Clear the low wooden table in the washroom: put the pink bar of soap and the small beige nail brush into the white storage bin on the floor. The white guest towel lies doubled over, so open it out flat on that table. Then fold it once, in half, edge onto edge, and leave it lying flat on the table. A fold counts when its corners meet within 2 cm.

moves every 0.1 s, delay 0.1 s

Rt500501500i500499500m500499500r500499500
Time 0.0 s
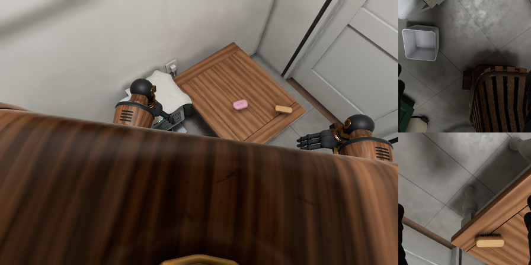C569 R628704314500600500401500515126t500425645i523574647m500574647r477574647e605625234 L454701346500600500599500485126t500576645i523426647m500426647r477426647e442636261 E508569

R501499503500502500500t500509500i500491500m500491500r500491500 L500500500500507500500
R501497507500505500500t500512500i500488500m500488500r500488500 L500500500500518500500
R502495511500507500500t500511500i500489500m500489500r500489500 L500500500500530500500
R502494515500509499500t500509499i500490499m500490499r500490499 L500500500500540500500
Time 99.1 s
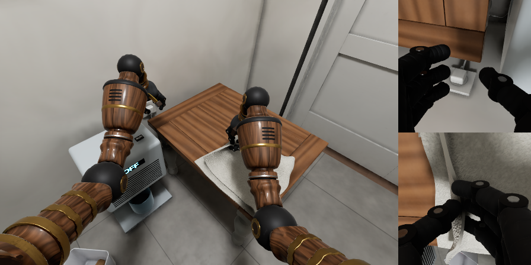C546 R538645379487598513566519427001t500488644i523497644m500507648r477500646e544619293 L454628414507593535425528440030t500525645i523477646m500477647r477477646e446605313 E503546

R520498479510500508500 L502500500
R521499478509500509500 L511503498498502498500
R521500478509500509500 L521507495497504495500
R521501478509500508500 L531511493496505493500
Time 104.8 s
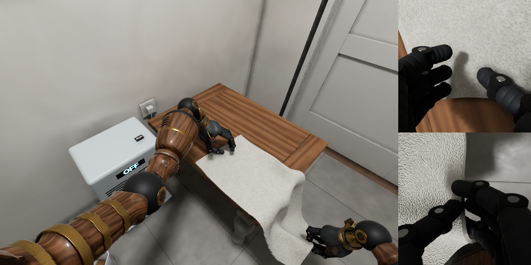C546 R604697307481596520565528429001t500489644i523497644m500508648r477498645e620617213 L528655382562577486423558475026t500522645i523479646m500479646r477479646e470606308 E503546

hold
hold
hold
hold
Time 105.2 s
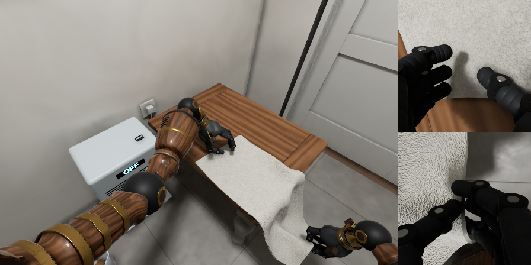C546 R604696307481596520565528429001t500489644i523497644m500508648r477498645e620617213 L528655382562577486423558475026t500522645i523479646m500479646r477479646e470606308 E503546

hold
hold
hold
hold
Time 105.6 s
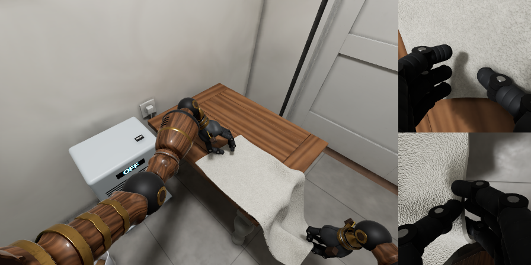C546 R604696307481596520565528429001t500489644i523497644m500508648r477498645e620617213 L528655382562577486423558475026t500522645i523479646m500479646r477479646e470606308 E503546

hold
hold
hold
hold
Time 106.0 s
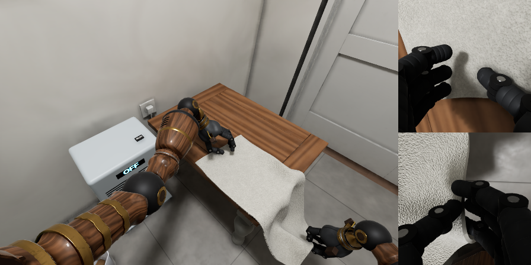C546 R604696307481596520565528429001t500489644i523497644m500508648r477498645e620617213 L528655382562577486423558475026t500523645i523479646m500479646r477479646e470606308 E503546

hold
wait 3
Rt500509496i500501500m500490495r500498498
Rt500502498i500510502m500498497r500507500
Rt500493500i500519502m500509498r500517501
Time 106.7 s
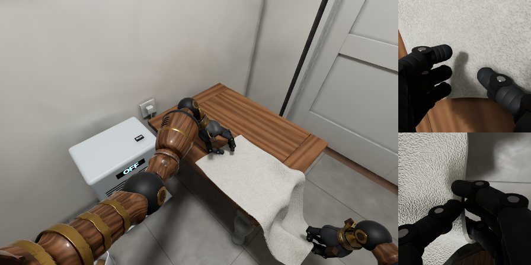C546 R604696307481596520565528429001t500489644i523497644m500508648r477498645e620617213 L528655382562577486423558475026t500523645i523479646m500479646r477479646e470606308 E503546

Rt500488502i500522503m500513499r500521502 Lt500510502
Rt500487502m500514499r500518501
Rt500492501m500508500 Lt500509502
Ri500504500
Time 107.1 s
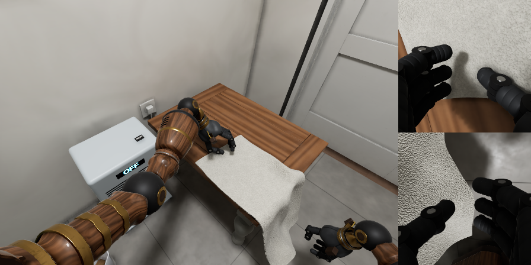C546 R604696307481596520565528429020t500481645i523517647m500518647r477517647e620617213 L528655382562577486423558475026t500523645i523479646m500479646r477479646e470606308 E503546

Rt500499500
R503496500t500493500i500508500m500507500r500507500
R509490499498500499500t500488500i500513500m500512500r500512500
R515482500497499499500
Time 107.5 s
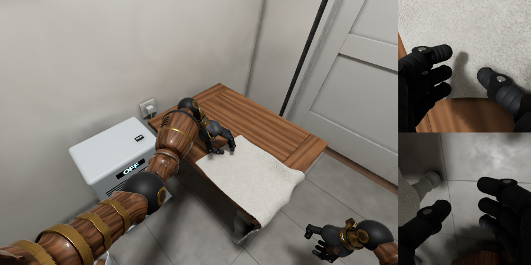C546 R605695307482596520565527429031t500475645i523524647m500524646r477524646e621616213 L528655382562577486423558475026t500522645i523479646m500479646r477479646e470606308 E503546

R519473503496499499500
R521466509497499500500
R518462518
R515460525501500502500
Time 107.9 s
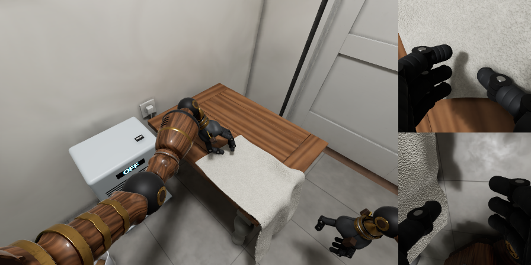C546 R614683310482597516566523429049t500466645i523533647m500533646r477533646e632605218 L528655382562577486423558475026t500522645i523479646m500479646r477479646e470606308 E503546

R514459528502500503500 Lt500508502
R513459529502500502500
R511460530502500501500
R507463533503500503500
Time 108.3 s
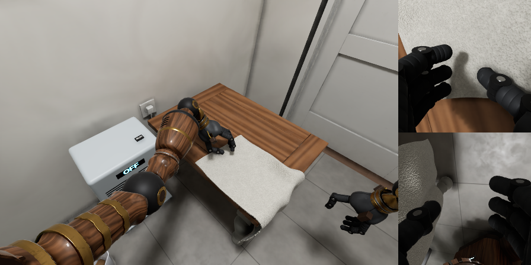C546 R619664322480596518565527429050t500465645i523533647m500533646r477533646e641594227 L528655382562577486423558475026t500522645i523479646m500479646r477479646e470606308 E503546

R499468537507500505500
R492473541509501507500
R488476542510501507500
R487477543509501506500
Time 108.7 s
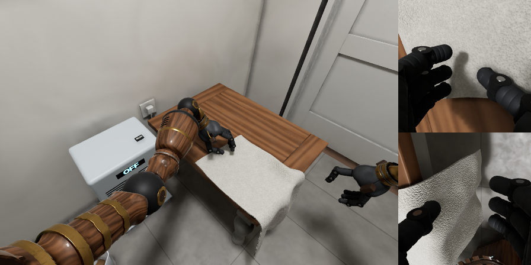C546 R618651339472592528562540432050t500465645i523533647m500533646r477533646e639598236 L528655382562577486422558475026t500522645i523479646m500479646r477479646e470606308 E503546

R486477543508501505500
R484479543507501504500
R480484542505501503500 Lt500508502
R475490542503500502500
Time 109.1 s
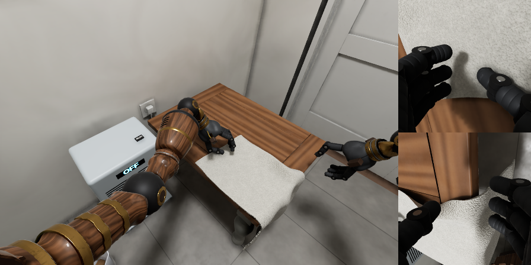C546 R611641358466586538558551437050t500465645i523533647m500533646r477533646e629609250 L528655382562577486422558475026t500522645i523479646m500479646r477479646e470606308 E503546

R470496540502500501500
R466500538
R465501538499500499500
R466501537
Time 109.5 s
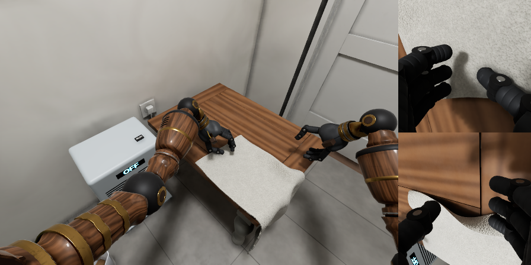C546 R600640373464584540557554438050t500465645i523533647m500533646r477533646e612618270 L528655382562577486422558475026t500522645i523479646m500479646r477479646e470606308 E503546

R469501534499501499500
R474501529
R479500522500501499500
R486500514
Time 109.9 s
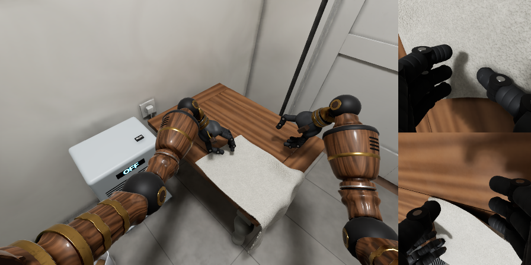C546 R585640389465586538557552437050t500465645i523533647m500533646r477533646e595618286 L528655382562577486422558475025t500522645i523479646m500479646r477479646e470606308 E503546

R494500507
R499500502
hold
hold
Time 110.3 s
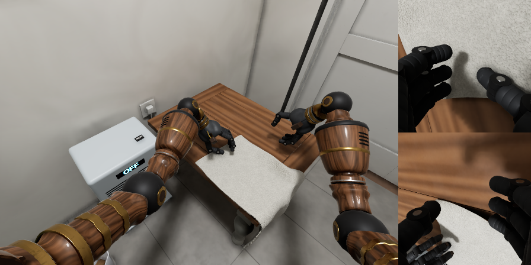C546 R582640392465586538557552436050t500465645i523533647m500533646r477533646e590618289 L528655382562577486422558475025t500522645i523479646m500479646r477479646e470606308 E503546

hold
hold
hold
hold
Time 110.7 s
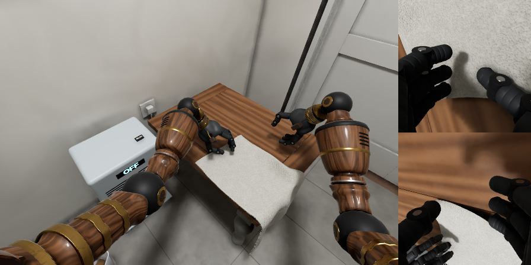C546 R582640392466586539557552436050t500465645i523533647m500533646r477533646e591618289 L528655382562577486422558475025t500522645i523479646m500479646r477479646e470606308 E503546

hold
hold
hold
hold
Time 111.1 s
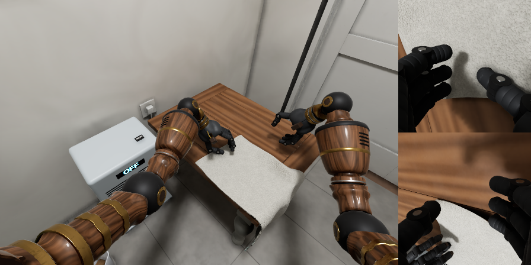C546 R582640392466586539557552436050t500465645i523533647m500533646r477533646e591618289 L528655382562577486422558475025t500522645i523479646m500479646r477479646e470606308 E503546

hold
Lt500507501
hold
hold
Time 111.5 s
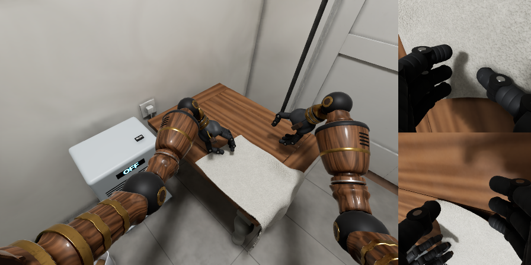C546 R582640392466586539557552436050t500465645i523533647m500533646r477533646e591618289 L528655382562577486422558475025t500522645i523479646m500479646r477479646e470606308 E503546

Lt500508502
hold
hold
hold
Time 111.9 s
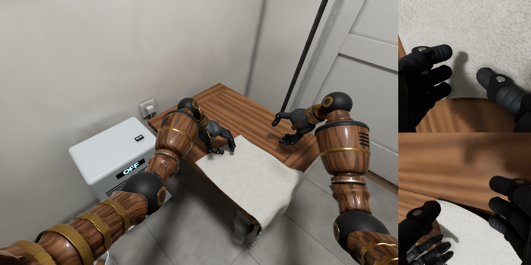C546 R582640392466586539557552436050t500465645i523533647m500533646r477533646e591618289 L528655382562577486422558475025t500522644i523479646m500479646r477479646e470606308 E503546

hold
hold
hold
hold
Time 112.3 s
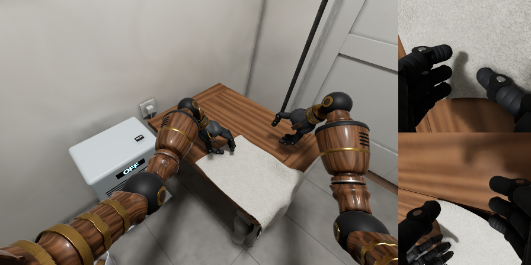C546 R582640392466586539557552436050t500465645i523533647m500533646r477533646e591618289 L528655382562577486422558475025t500522644i523479646m500479646r477479646e470606308 E503546

hold
hold
hold
Lt500508503
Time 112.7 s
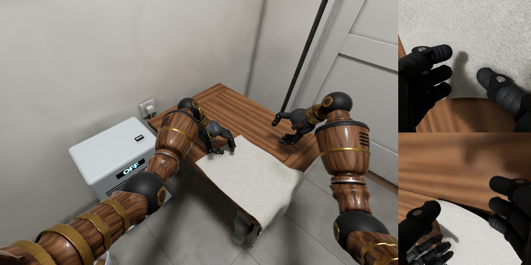C546 R582640392466586539557552436050t500465645i523533647m500533646r477533646e591618289 L528655382562577486422558475025t500522644i523479646m500479646r477479646e470606308 E503546

hold
L499503499499500500500
L500503496498500498500
L501503492497500496500
L503503488495501494500t500508502
L504503485494501492500
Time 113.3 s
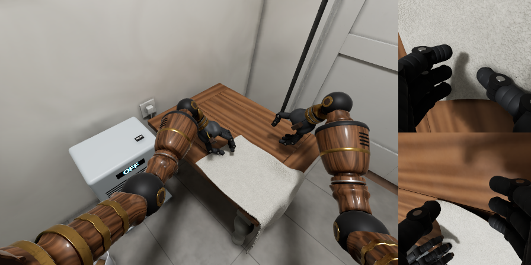C546 R582640392466586539557552436050t500465645i523533647m500533646r477533646e591618289 L528655381564575484424560474025t500522645i523479646m500479646r477479646e470607307 E503546

L505503484494501491500
L505503483493501492500
L506503483493502493500
L507503482493502493500
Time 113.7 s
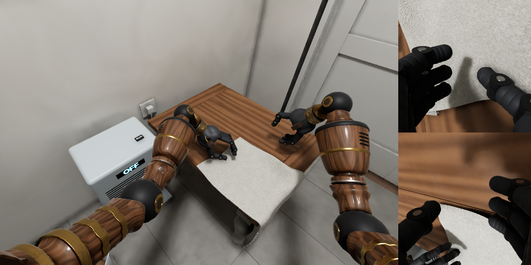C546 R582640392466586539557552436050t500465645i523533647m500533646r477533646e591618289 L530655375571567478430565471026t500522645i523479646m500479646r477479646e468610305 E503546

L507503482493503494500t500507501
L506503484493503495500
L505503488494502496500
L503503491496501497500
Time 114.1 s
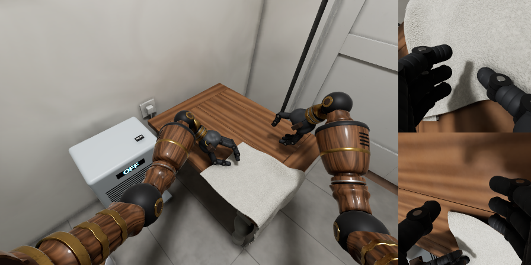C546 R582640392466586539557552436050t500465645i523533647m500533646r477533646e591618289 L533655368576558470435569467026t500523645i523479646m500479646r477479646e468612303 E503546

L502502494
hold
hold
hold
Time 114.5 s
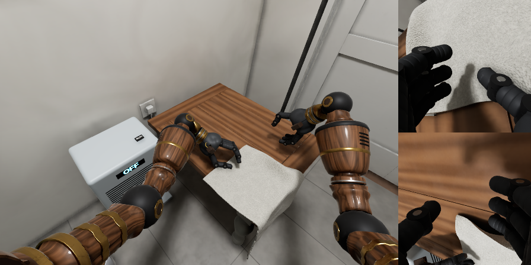C546 R582640392466586539557552436050t500465645i523533647m500533646r477533646e591618289 L534655366577554466437569465026t500523645i523479646m500479646r477479646e468612303 E503546

hold
hold
Lt500506501
hold
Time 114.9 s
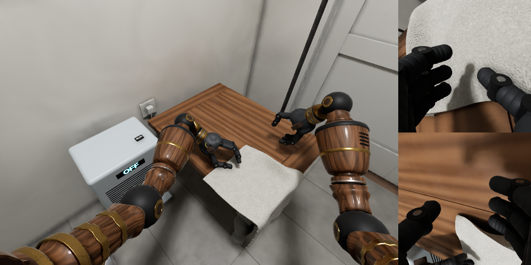C546 R582640392466586539557552436050t500465645i523533647m500533646r477533646e591618289 L534655366577554466437569465026t500523645i523479646m500479646r477479646e468612303 E503546

hold
Lt500506502
hold
hold
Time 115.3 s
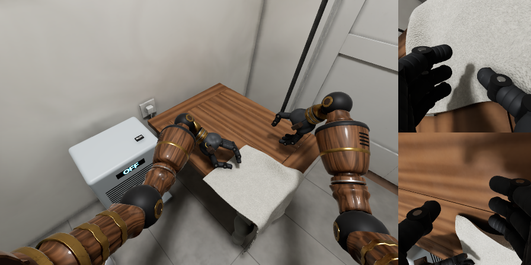C546 R582640392466586539557552436050t500465645i523533647m500533646r477533646e591618289 L534655365577554466437569465026t500523644i523479646m500479646r477479646e468612303 E503546

hold
hold
hold
Lt500505502
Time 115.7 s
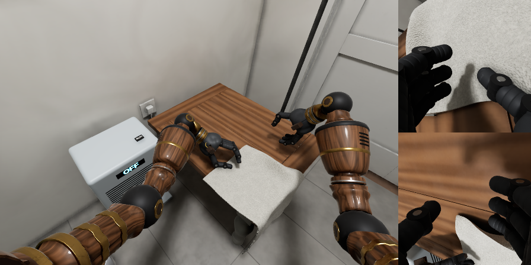C546 R582640392466586539557552436050t500465645i523533647m500533646r477533646e591618289 L534655365577554466437569465026t500523645i523479646m500479646r477479646e468612303 E503546

hold
hold
hold
hold
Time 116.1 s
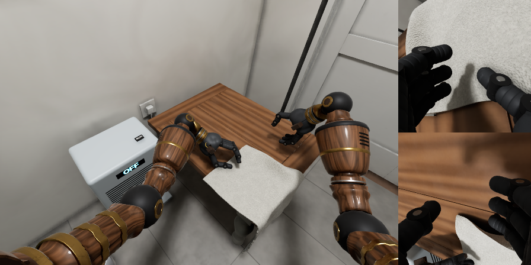C546 R582640392466586539557552436050t500465645i523533647m500533646r477533646e591618289 L534655365577554466437569465026t500522645i523479646m500479646r477479646e468612303 E503546

hold
hold
hold
L501502499
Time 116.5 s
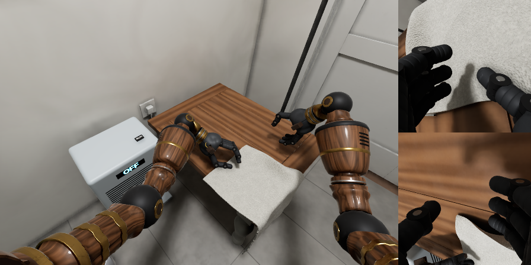C546 R582640392466586539557552436050t500465645i523533647m500533646r477533646e591618289 L534655365577554466437569465026t500522645i523479646m500479646r477479646e468612303 E503546

Lt500505501
hold
hold
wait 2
R491502499497500497500
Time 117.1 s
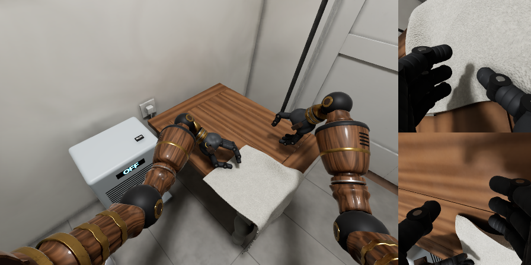C546 R582640392466586539557552436050t500465645i523533647m500533646r477533646e591618289 L534655365577554466437569465026t500522645i523479646m500479646r477479646e468612303 E503546

R482504498494500494500
R473505498492500492500
R467507498490500491500
R463509497488500490500
